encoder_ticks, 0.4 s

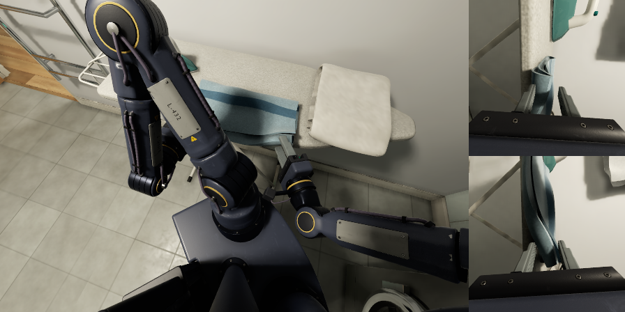R joints -27 55 34 134 -8 -58 -123, 246 236 921, 26 95 -15, 12 12 99, 40. L joints 121 20 -37 145 73 112 -91, 44 442 921, 72 68 -17, 12 12 99, 41. Torso joints 408. Camera -1 57 1404, 20 39 -90, 89 -46 0
1736,2678,2432,3567,1960,1384,652,40,3428,2279,1630,3696,2878,3320,1016,41,408

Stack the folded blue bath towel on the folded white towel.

1735,2674,2433,3567,1964,1388,653,35,3429,2277,1628,3696,2875,3319,1018,36,408
